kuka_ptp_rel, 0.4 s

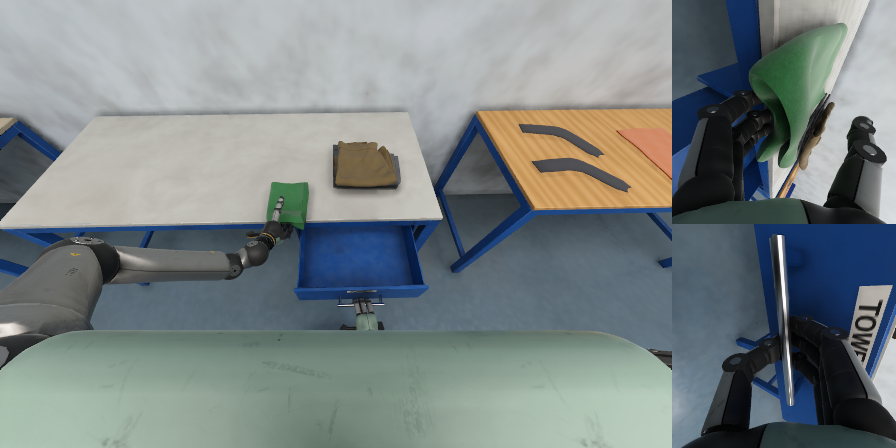R joints 12 17 -119 59 70 -36 66, 323 -95 649, 83 11 -54, 55 1 84, 0, tips 0 -3 142, 23 3 144, 0 8 147, -23 -1 142. L joints 50 44 -114 89 34 -35 -96, 600 203 821, 84 -17 -52, 53 1 85, 87, tips 0 89 137, 23 -25 147, 0 -15 147, -23 -21 147. Torso joints 851. Base. Head 0 58. Camera 124 0 1563, 53 0 -85, 0 -100 0

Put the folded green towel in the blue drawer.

L: PTP_REL {A1 -0.01, A2 -0.04, A3 0.03, A4 -0.07, A5 -0.04, A6 0.02, A7 0.03}
L: GRIP(40.4)
L: SET_thumb({thumb_x 0.0, thumb_y -36.6, thumb_z 8.2})
